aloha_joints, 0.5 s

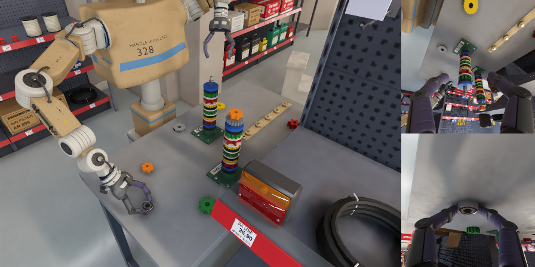R joints 79 59 -111 74 -25 13 -15, 509 -412 15, 46 34 -82, -59 81 0, 35, tips 0 -26 146, 0 25 146. L joints 133 47 -93 141 -64 19 55, 310 156 307, 29 -37 -88, 78 62 0, 74, tips 0 46 146, 0 -45 147. Torso joints 580. Base. Camera 987 -646 754, -53 55 -65, 71 70 1
[2.326, 0.813, -1.616, 2.466, -1.109, 0.329, 0.965, 0.59, 0.000, 0.046, 0.146, 0.000, -0.045, 0.147, 1.380, 1.037, -1.940, 1.294, -0.429, 0.233, -0.261, 0.28, 0.000, -0.026, 0.146, 0.000, 0.025, 0.146, 0.580, 0.000, 0.000, 0.000]

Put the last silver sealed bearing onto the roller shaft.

[2.327, 0.813, -1.616, 2.467, -1.109, 0.330, 0.966, 0.59, 0.000, 0.046, 0.146, 0.000, -0.045, 0.147, 1.423, 1.060, -1.933, 1.335, -0.479, 0.226, -0.255, 0.16, 0.000, -0.020, 0.145, 0.000, 0.018, 0.144, 0.580, 0.000, 0.000, 0.000]
